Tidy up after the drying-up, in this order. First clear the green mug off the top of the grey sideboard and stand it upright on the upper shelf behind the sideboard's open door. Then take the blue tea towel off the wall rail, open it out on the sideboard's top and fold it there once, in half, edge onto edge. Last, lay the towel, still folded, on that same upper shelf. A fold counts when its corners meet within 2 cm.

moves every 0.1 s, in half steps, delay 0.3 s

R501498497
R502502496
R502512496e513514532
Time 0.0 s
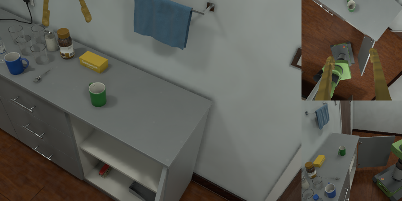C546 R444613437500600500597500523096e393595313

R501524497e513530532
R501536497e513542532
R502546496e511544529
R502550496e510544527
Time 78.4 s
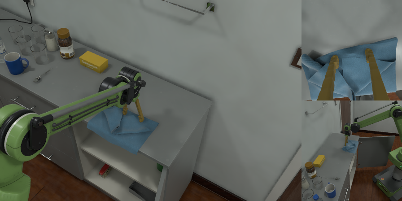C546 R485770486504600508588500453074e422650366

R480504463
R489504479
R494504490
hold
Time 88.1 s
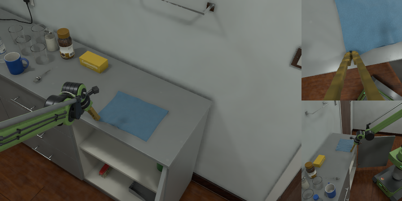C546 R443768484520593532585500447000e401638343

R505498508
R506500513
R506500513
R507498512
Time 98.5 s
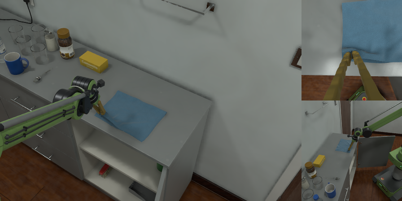C546 R449763489514593535593500464002e403638345

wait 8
R508484509500502500500
R517468520500504500500
R526454531500506500500
R530444538500506500500
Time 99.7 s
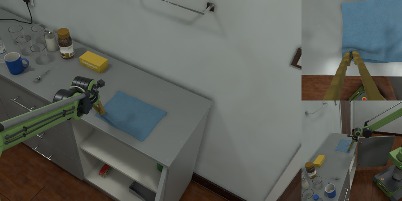C546 R449763489514593535593500464002e403638344

R534440543502506499500
R534440543503506501500
R534440543503506501500
R533442545502504499500
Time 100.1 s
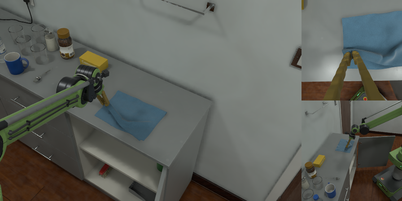C546 R454753496515593534592500460002e404639347

R532440544502504499500
R535442544502504499500
R535442544502504499500
R534444547502504499500
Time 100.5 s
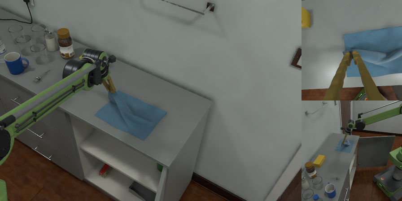C546 R461741506516593533590500457002e406641351

R535452549502504499500
R535464549502504499500
R536474551
R536480551502502499500
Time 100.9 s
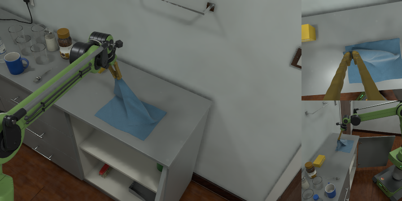C546 R468730516517593533589500454002e410644358

R531486546
R524490535
R513492518
hold
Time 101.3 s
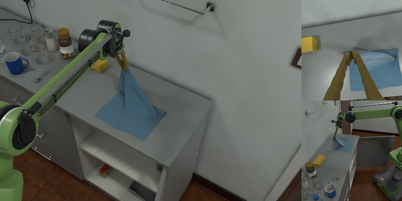C546 R475725527518593532588500452002e414650369

hold
hold
hold
R492504484
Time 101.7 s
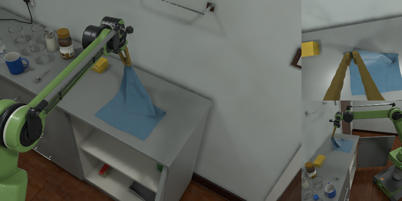C546 R477724531518593533588500452002e416653373

R483514468
R474524458
R473536456
R471544454
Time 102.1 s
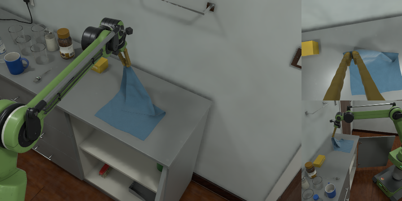C546 R476725529518593533588500452002e416652372

R471548454
R471550454
R471550454
R473550456
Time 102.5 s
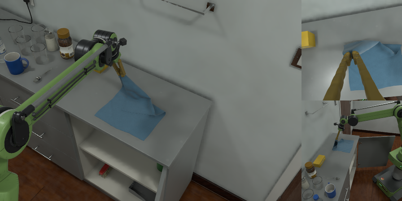C546 R470733520518592534588500452002e412647364

R471550457
R470550455
R470550455
R471550454
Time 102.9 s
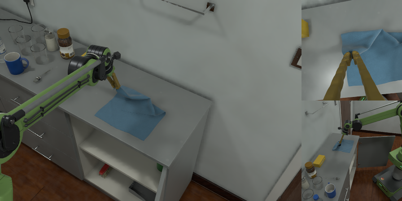C546 R464745511518592534588500452002e409644358

R473548456
R477540463
R483528473
R490514485
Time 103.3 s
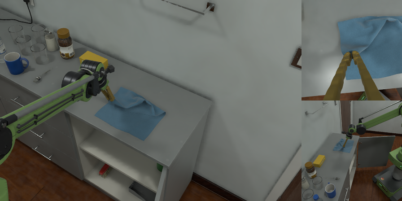C546 R458756502518592534588500452002e406641353

hold
R501500497
hold
hold
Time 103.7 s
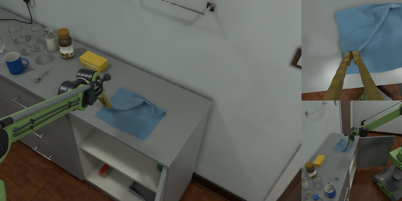C546 R455761497518592533588500452002e405640351

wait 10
R494504490
R487512480
R483518473
R483518473
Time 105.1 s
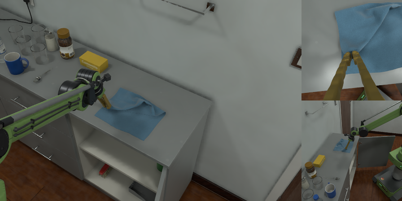C546 R455762497518593533588500452002e405640351

R484516475
R485512476
R487510480
R491506482
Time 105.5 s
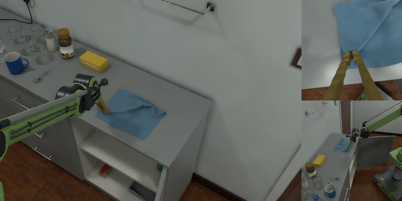C546 R451765492518593533588500452002e404640349

R495502489
hold
hold
hold
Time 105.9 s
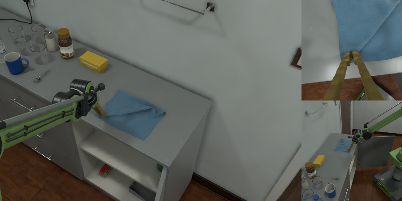C546 R449768488518593533588500452002e403639347

R501498497500502500528
hold
hold
hold
hold
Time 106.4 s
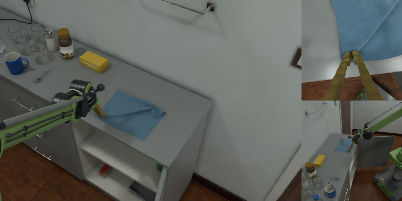C546 R448768488518593533588500452002e403639347

hold
hold
hold
hold
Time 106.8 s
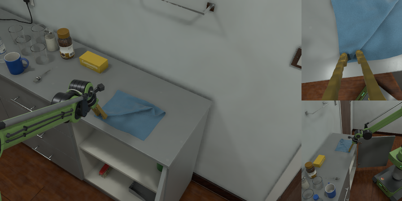C546 R448768488518593533588500452028e403639347

hold
R500482496
R499464494
R500450493
R508446495497500502509
R531450500492500505500
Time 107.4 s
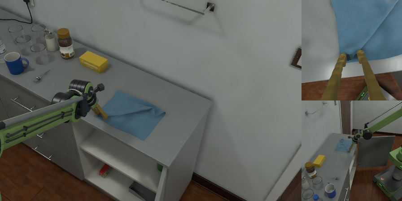C546 R448767488518593533588500452030e403638346

R554460511488502507520
R571468519485504510500
R580468519483504511518
R584470521481502512500
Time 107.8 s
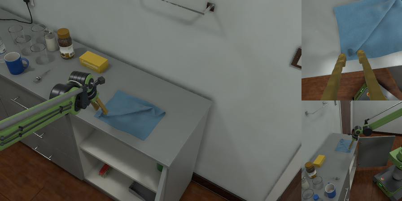C546 R451757487517594530588500452035e402637342

R581472520481502512515
R580472519480504510500
R574474517484504508509
R559480515488502507500
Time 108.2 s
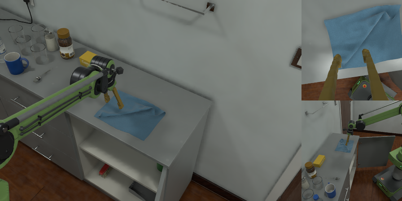C546 R466750491509598518586501450061e410642353

R541484510492502505500
R521490503
hold
hold
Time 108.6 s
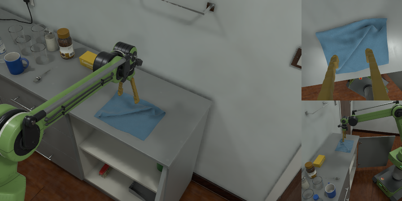C546 R481745496502600505585501448075e420649365

hold
R505512508500498500500
R513526520502496499504
R517542532
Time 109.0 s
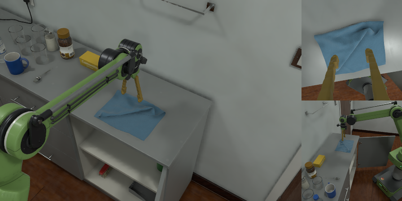C546 R484744496502600503585500447075e421651367

R517546534503496498506
R520550539503494498500
R519548538503494498500
R520550537503496498500
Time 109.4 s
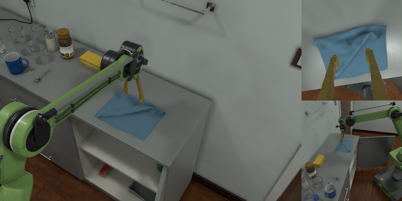C546 R486750500502600504586500449078e423653371

R518548533503496498500
R513540525503496498500
R507532515503498498503
R503526505
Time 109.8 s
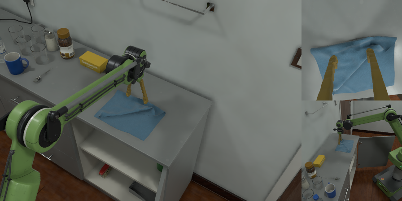C546 R490761509503600506588500452081e427660379

R502524499
R501514497
hold
R502502499500500500497
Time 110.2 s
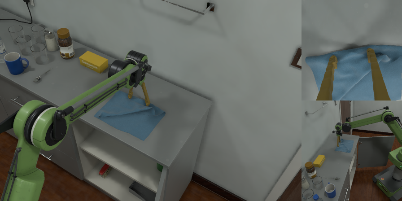C546 R492769513504600508589500454084e429664383

R501502497500500500509
hold
hold
R502504499500500500490
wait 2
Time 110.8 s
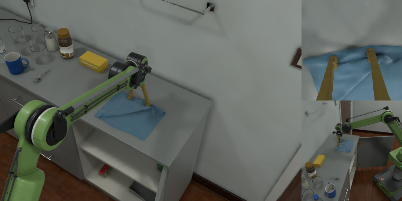C546 R492770512504600508589500454083e429664383

R502504499500500500505
hold
hold
R491504482
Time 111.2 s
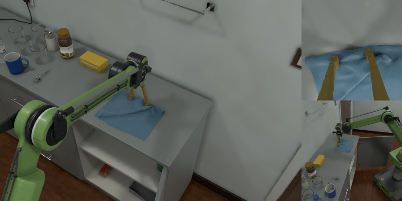C546 R492770513504600508589500454074e429664383

R480504463500500500492
R469504446500500500490
R465504440
R460504435
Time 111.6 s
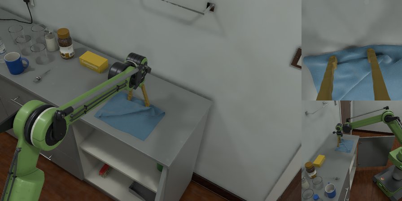C546 R491770510504600508589500454084e429663383

R460504435
R460506435
R462506434
R462506434
